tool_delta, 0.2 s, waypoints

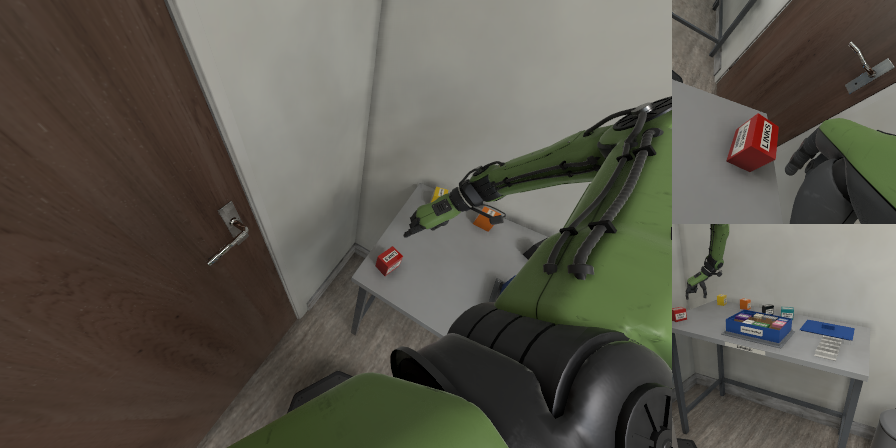R 252 582 427, -8 97 24, -95 0 -30, 51, tips 15 2 125, 15 92 126, 6 44 74, -10 40 65. Base. Head -25 52. Camera 692, 0 79 61, 100 0 0

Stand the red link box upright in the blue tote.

R516554498494500480499t500500500i500500500m500500499r500500500 B500500500
